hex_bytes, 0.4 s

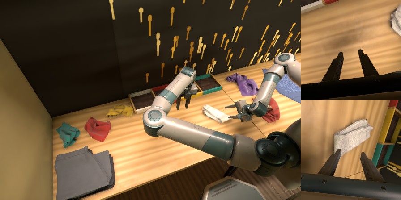R 533 1005 816, -22 79 57, -31 -61 73, 59. L 191 885 763, 0 100 0, 98 0 20, 45. Base. Camera 1097, -1 73 68, 100 1 0

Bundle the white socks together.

80C8FD80BAC68406E377A800800800800800800A58800800800
